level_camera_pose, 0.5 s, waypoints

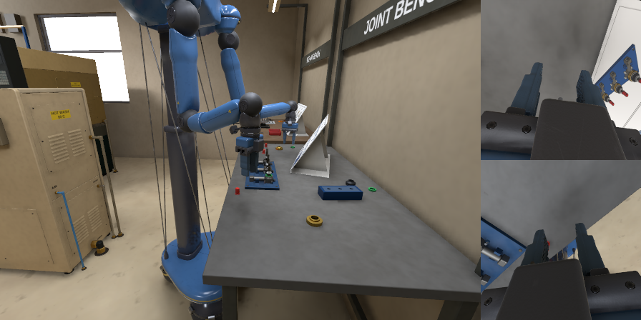R 32 276 720, 0 100 0, -63 0 -78, 38. L 316 338 1401, 0 100 -1, 91 0 -42, 46. Base. Camera 424, 0 31 95, 100 0 0
R508569430500600500437500422038 L579585600500600499591500458046 B500500500

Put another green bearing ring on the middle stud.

L596593643500600500600500500046
